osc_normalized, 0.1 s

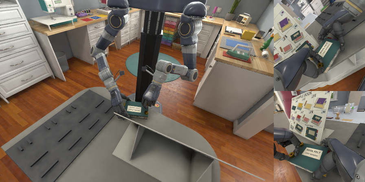R 430 -70 25, 0 70 -72, 100 7 7, 96, tips 12 -14 121, 21 116 118, 3 98 124, -12 117 116, -28 114 95. L 396 29 42, 0 1 -100, -91 41 1, 13, tips 16 -33 124, 23 -60 125, 6 -61 125, -10 -40 64, -22 -39 58. Base. Camera 883 -4 597, -73 -5 -69, -14 99 7

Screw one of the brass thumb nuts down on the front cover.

[0.000, 0.002, -0.002, 0.000, 0.000, 0.000, -1.00, 0.000, 0.000, 0.000, 0.000, 0.000, 0.000, 0.000, 0.000, 0.000, 0.000, 0.000, 0.000, 0.000, 0.000, 0.000, -0.002, 0.000, -0.003, 0.006, -0.001, -0.332, 1.00, 0.000, 0.000, 0.000, 0.000, 0.000, 0.000, 0.000, 0.000, 0.000, 0.000, 0.001, -0.010, 0.001, -0.006, -0.009, 0.000, 0.000, 0.000]
